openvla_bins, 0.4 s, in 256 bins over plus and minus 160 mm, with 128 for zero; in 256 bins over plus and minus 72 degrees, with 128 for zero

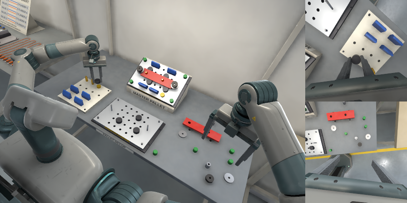R 243 165 653, -9 70 71, 69 55 -46, 128. L -355 -136 1186, -10 70 70, -97 10 -24, 35. Base. Camera 867, 9 -70 -71

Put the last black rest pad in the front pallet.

128 128 128 128 128 128 255 191 160 105 128 128 128 1 128 128 128
